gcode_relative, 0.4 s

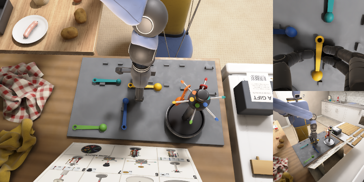R 742 -36 861, -1 -7 -100, -99 -14 2, 22, tips 0 -23 158, 15 21 160, -15 22 159. Base. Camera 1040 48 1555, -37 -12 -92, -21 98 -5

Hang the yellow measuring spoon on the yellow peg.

G91 G1 X0.0 Y0.0 Z0.0 A-0.2 B0.0 C-0.3 S10.2
M100 (thumb) 0.0 1.9 -0.1
M100 (index) 0.0 -3.7 0.0
M100 (middle) 0.0 -1.9 -0.9
